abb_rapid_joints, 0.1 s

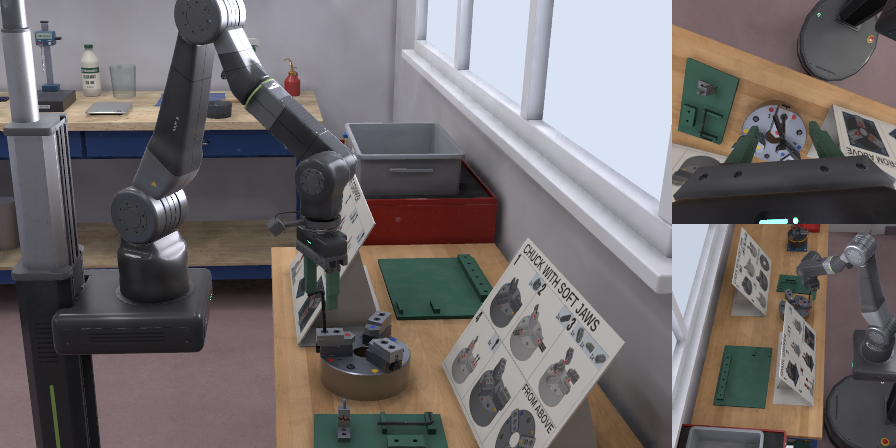R joints 29 29 97 0 53 -54, 402 -264 177, 1 0 -100, -43 90 0, 70. Torso joints 525. Base. Camera 332 -1647 805, 6 94 -33, 100 -6 1
MoveAbsJ [29.0,29.1,97.5,0.2,53.2,-54.5], vmax, fine, tool0;
g_MoveTo 70.3;
Set_torso [524.8];
Set_base [0.0,0.0,0.0];

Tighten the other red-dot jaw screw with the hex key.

MoveAbsJ [29.1,29.2,97.4,0.2,53.2,-53.8], vmax, fine, tool0;
g_MoveTo 30.3;
Set_base [0.0,0.1,0.0];
